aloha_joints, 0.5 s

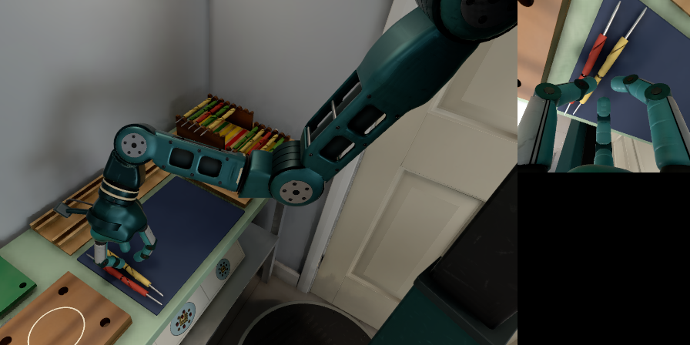R joints -49 19 84 35 -83 120, 324 371 52, 0 0 -100, 35 -94 1, 22, tips 0 -19 152, 17 10 153, -17 10 152. Torso joints 717. Base. Camera -108 453 653, 54 -50 -67, -60 -79 10
[-0.850, 0.328, 1.468, 0.604, -1.449, 2.090, 0.15, 0.000, -0.019, 0.152, 0.017, 0.010, 0.153, -0.017, 0.010, 0.152, 0.717, 0.000, 0.000, 0.000]

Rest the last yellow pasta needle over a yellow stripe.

[-0.845, 0.320, 1.422, 0.604, -1.387, 2.088, 0.15, 0.000, -0.019, 0.153, 0.017, 0.009, 0.152, -0.016, 0.010, 0.152, 0.717, 0.000, 0.000, 0.000]
